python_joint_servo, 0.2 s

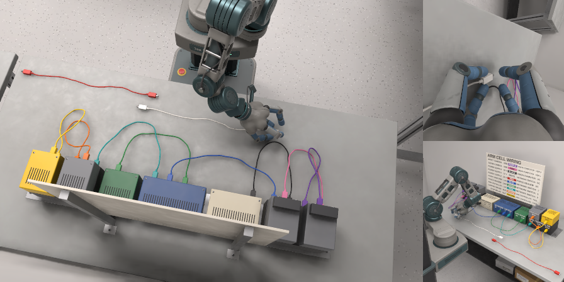R joints -75 93 42 119 -50 29 -45, 415 299 30, -4 72 -70, 68 53 51, 39, tips 0 -29 157, 29 0 157, 0 29 158, -29 0 157. Torso joints 581. Base. Camera 927 152 1248, -33 -5 -94, -17 98 1
arm.servo_j([-1.304, 1.629, 0.725, 2.078, -0.866, 0.505, -0.788])
arm.gripper.move(0.039)
arm.move_thumb(0.000, -0.029, 0.157)
arm.move_index(0.029, 0.000, 0.157)
arm.move_middle(0.000, 0.029, 0.158)
arm.move_ring(-0.029, 0.000, 0.157)
torso.move(0.581)
base.move(0.000, 0.000, 0.000)

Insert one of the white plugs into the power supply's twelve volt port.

arm.servo_j([-1.304, 1.628, 0.730, 2.078, -0.862, 0.501, -0.791])
arm.gripper.move(0.038)
arm.move_thumb(0.000, -0.027, 0.157)
arm.move_index(0.027, 0.000, 0.157)
arm.move_middle(0.000, 0.027, 0.157)
arm.move_ring(-0.027, 0.000, 0.157)
